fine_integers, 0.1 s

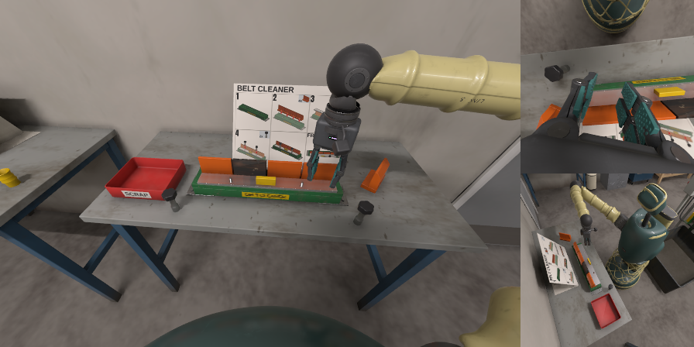R 479 -206 961, 0 0 -100, 55 84 0, 44. Camera 133 -9 1285, 74 -7 -66, -10 -99 0
47889,-20578,96147,-8997,-30092,61,4415

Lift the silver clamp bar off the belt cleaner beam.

48878,-18622,96264,-11468,-29224,-7,4111
